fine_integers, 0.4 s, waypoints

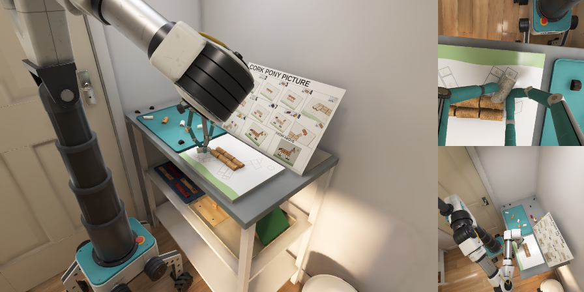R 322 -258 51, 1 0 -100, 54 84 0, 13, tips 0 -30 199, 5 1 200, -5 1 200. Base. Camera -180 -805 532, 61 57 -55, 68 -73 0
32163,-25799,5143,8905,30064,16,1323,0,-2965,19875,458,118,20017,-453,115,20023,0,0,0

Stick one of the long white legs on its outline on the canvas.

32158,-25968,4379,8901,30061,-12,1179,0,-2365,19775,-642,-382,19517,647,-385,19523,1,-1,-1
